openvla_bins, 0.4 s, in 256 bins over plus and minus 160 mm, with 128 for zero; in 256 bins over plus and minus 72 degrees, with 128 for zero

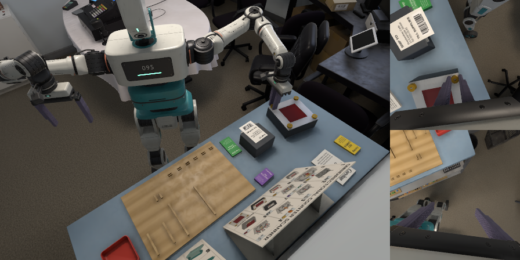R -475 -36 874, 7 63 78, -99 11 0, 128. L 395 -126 1139, 7 63 78, -31 -73 61, 22. Base. Camera 930, -7 -62 -78

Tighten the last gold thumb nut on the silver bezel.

128 128 128 128 128 128 255 128 128 128 135 184 198 27 128 128 128
